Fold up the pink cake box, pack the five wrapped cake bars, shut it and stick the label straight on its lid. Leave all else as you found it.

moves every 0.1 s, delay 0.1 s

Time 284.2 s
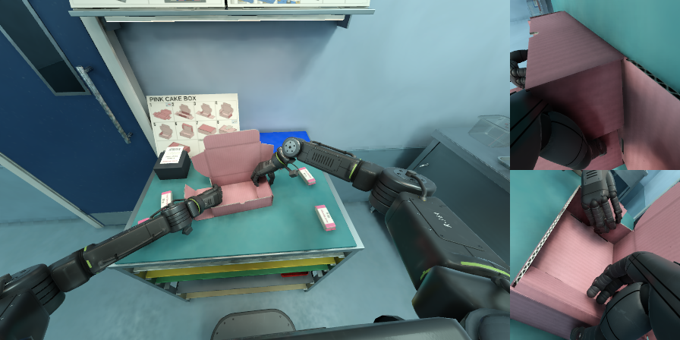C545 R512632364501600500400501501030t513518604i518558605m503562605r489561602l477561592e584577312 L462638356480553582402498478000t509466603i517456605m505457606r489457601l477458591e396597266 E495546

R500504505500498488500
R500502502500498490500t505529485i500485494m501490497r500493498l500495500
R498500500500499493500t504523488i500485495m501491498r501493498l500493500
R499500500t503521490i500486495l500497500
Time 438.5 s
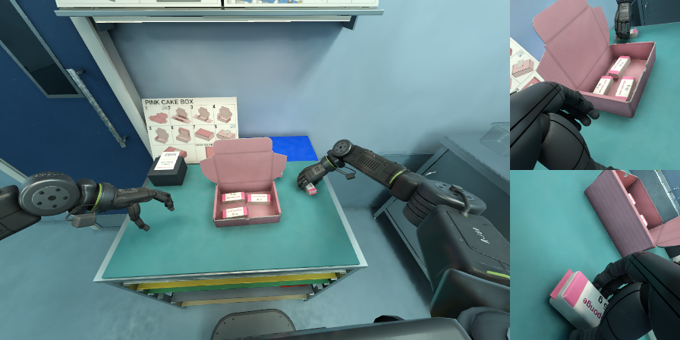C546 R560641368495598517405500467039t513513605i518567606m503563605r490564602l477567592e600578302 L440603311525595482443500418058t512496604i518426605m504425605r490425602l477424591e375553238 E495546

Rt500504500i500495500m500495500r500495500
Rt500505500i500494500m500495500r500495500l500497500
Rt499500500i500494500m500500499r500494500l499495500
Ri500494500r500499500l499495500
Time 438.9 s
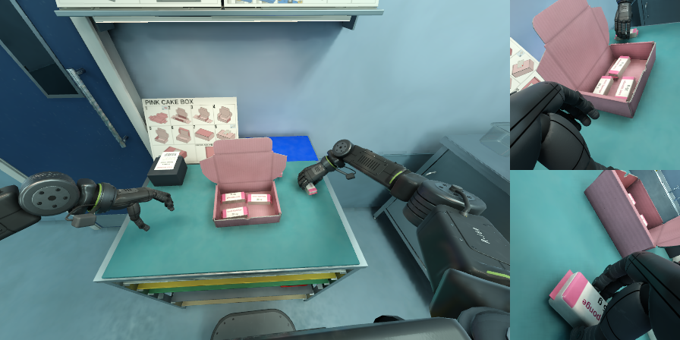C546 R560641368495598517405500467033t513515605i518561606m503560606r489560603l477564592e600578302 L440603311525595482443500418058t512496604i518426605m504425605r490425602l477424591e375553238 E495546

Rt500506499i500498499m500498499r500499499l500493500
R500500499t501513498i500497499m500496500r500498499l500494500
Rt501519496i500494498m500495499
Rt501518496i500492498m500495499r500498500
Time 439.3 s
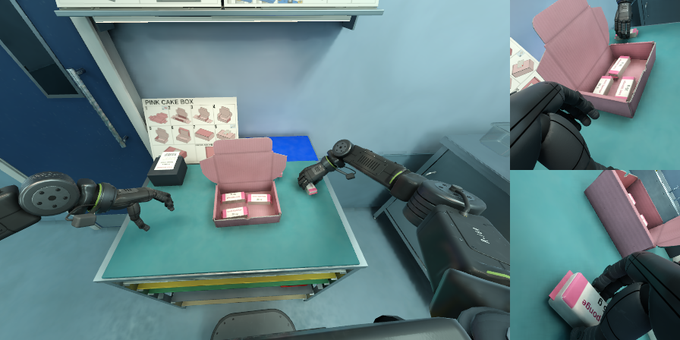C546 R560641368495598517405500467032t513515605i518560605m503560605r489559602l477556592e600578302 L440603311525595482443500418058t512496604i518426605m504425605r490425602l477424591e375553238 E495546

hold
hold
R498473497500502500500i499491498m500494498r501497499
R495448494499506500500e520475493
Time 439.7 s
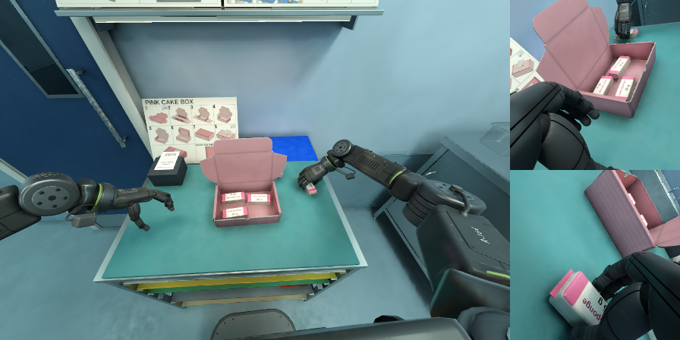C546 R560640368495598516405500468031t514516605i518560605m503560605r489559603l477555592e601577302 L440603311525595482443500418058t512496604i518426605m504425605r490425602l477424591e375553238 E495546

R488431487498515500500
R481433478497523501500
R475448471496531501500
R471466468495535501500
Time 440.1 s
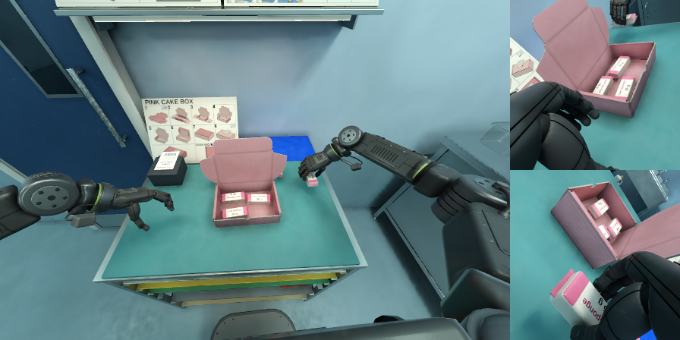C546 R555620363499599515401501488031t514516605i517560605m503559605r490559602l477555592e611567296 L440602310525595482443500418058t512496604i518426605m504425605r490425602l477424591e375553238 E495546

R468480467495538502500
R466489468495539502500t499516496r500498500
R464493470495539502500
R463495472495538502500e501493500
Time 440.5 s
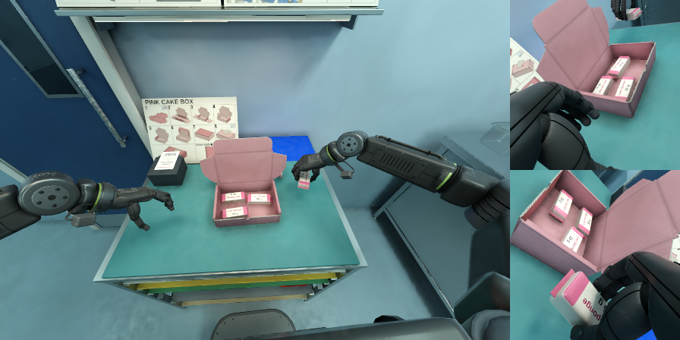C546 R545615353504599509404501530031t514516604i517560605m503559605r490559602l477555592e617564290 L440602311525595482443500418058t512496604i518426605m504425605r490425602l477424591e374553238 E495546

R461496474495538502500
R460497477496539502500
R458498481496539502500
R456499484496539502500
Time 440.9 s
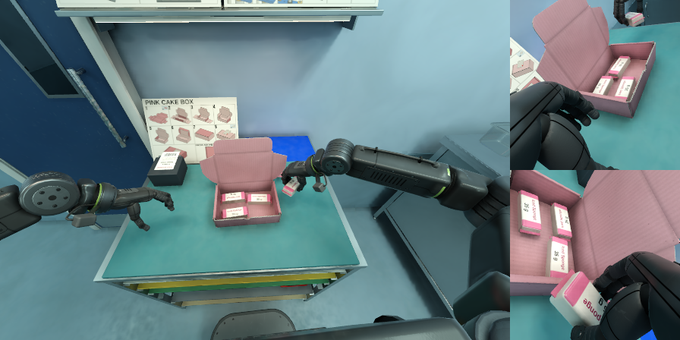C546 R533615345506600502425503566031t514516604i517560605m503559605r490559603l477555592e614564294 L440603311525595482443500418058t512496604i518426605m504425605r490425602l477424591e375553238 E495546

R455500486496539502500
R454502488496540501500e453508539
R453506489496540501500t498516497r500497499e445499542
R454513490496538501500e440492541
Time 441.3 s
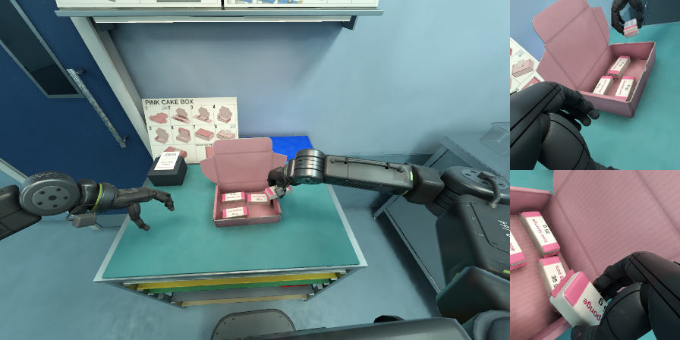C546 R518616341504600494459507591031t513516604i517560605m503559605r490559603l477555592e601567305 L440603311525595482443500418058t512496604i518426605m504425605r490425602l477424591e375553238 E495546

R461533491497532501500e442489535
R471552493498525500500e448493527
R484556496499516500500e460496518
R494549498e473498511
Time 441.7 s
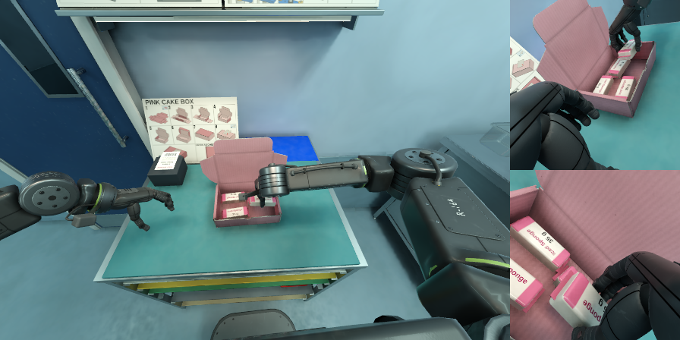C546 R508629339501599490488510599031t512515605i517559605m503559605r489559602l477555592e584565315 L440603311525595482443500418058t512496604i518426605m504425605r490425602l477424591e375553238 E495546

R499536499e483500506
R501525499e489499504
R501516498
R502515499t500514498i500496499m501498500r500499500
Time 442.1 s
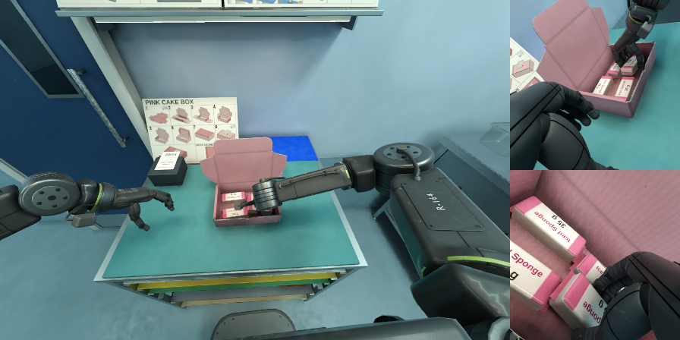C545 R507637339501600491491509599031t512514605i517558605m503557604r489558602l477555592e580564317 L440602311525595482443500418058t512496604i518426605m504425605r490425602l477424591e375553239 E495546

Rt500505499i500499500m500500501r500501500
R502514500t500500499i500501500m500501501l500501500
Rt500500499i500502500m500503501r500502500l500502500
Rt500501500i500503500m500505502r500503500l500503500
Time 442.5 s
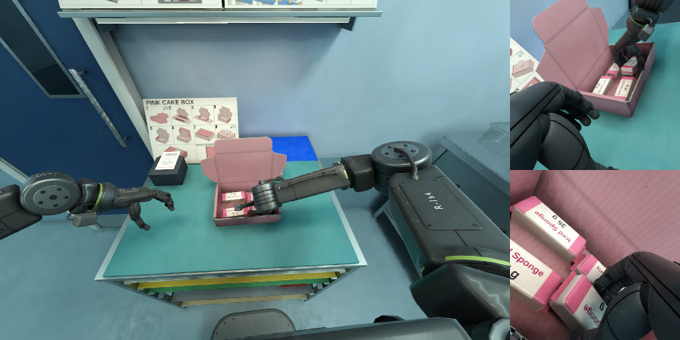C545 R507637340501600494491507599034t513510604i517559605m503555602r489558602l477556592e579564318 L440603311525595482443500418058t512496604i518426605m504425605r490425602l477424591e375553240 E495546

Rt499500500i500504500m500506502r500504500l500503500
Rt500498500i500508500m500511503r500508501l500507500
Rt500498500i500510500m500514504r500511501l501510500
Ri500511500m501517505r500513501
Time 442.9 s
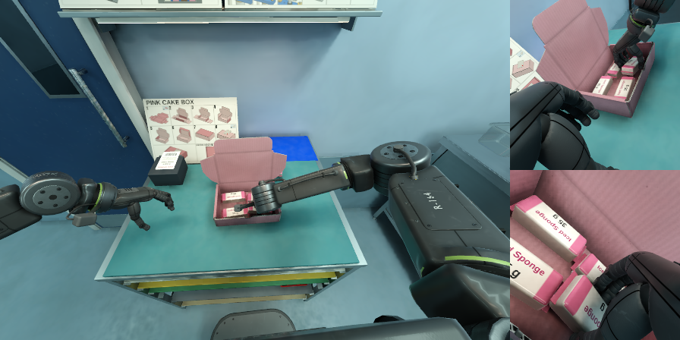C545 R507637340501600494491506599039t512509604i517563605m503558601r489561602l477563592e579564319 L440602311525595483443500418058t512496604i518426605m504425605r490425602l477424591e375553240 E495546

Rt500501500i501511500m501518505r500514500l500506500
Ri501509500m502518505r500514500l499504500
Rm502516504
Rm502514503r500508500
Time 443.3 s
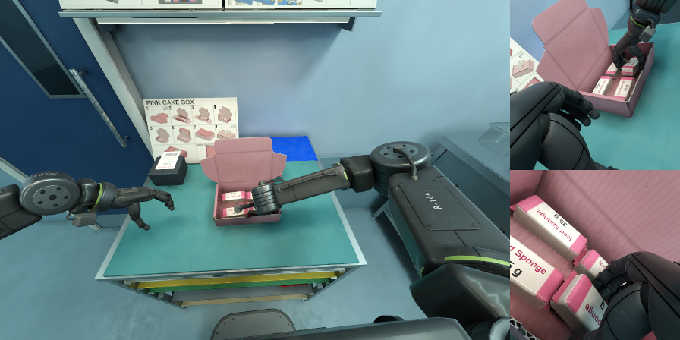C545 R507637340501600494491506599048t513509604i518573605m503567604r490571602l477570592e579564319 L440602311525595483443500418058t512496604i518426605m504425605r490425602l477424591e375553240 E495546

Ri500499501m501513503
Ri500496501m501510503r500503500
Ri500495500r500502500
Rm501507502r500497500
